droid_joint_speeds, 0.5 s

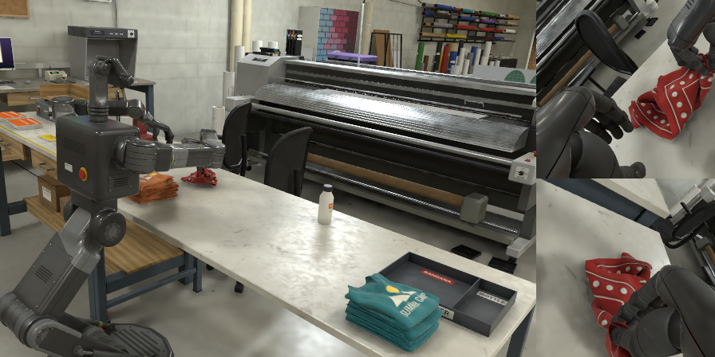R joints 84 1 -84 55 83 -49 -5, 597 130 97, 3 5 -100, 54 84 6, 0, tips 14 36 125, 21 51 126, 3 51 126, -13 47 122, -28 49 109. L joints 108 71 -103 108 77 -48 25, 527 310 192, 14 -5 -99, -94 31 -15, 36, tips 15 -21 124, 21 -72 126, 4 -73 125, -12 -73 122, -28 -75 109. Torso joints 280. Base. Camera -858 -1490 778, 73 60 -31, 65 -76 6

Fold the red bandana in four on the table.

[0.08, 0.12, -0.01, 0.26, -0.13, -0.01, 0.32, 1.00, 0.000, 0.000, 0.000, 0.000, 0.000, 0.000, 0.000, 0.000, 0.000, 0.000, 0.000, 0.000, 0.000, 0.000, 0.000, 0.00, 0.00, 0.00, 0.00, 0.00, 0.00, 0.00, 0.62, 0.000, 0.000, 0.000, 0.000, 0.000, 0.000, 0.000, 0.000, 0.000, 0.000, 0.000, 0.000, 0.000, 0.000, 0.000, -0.002, 0.000, 0.000, 0.000]
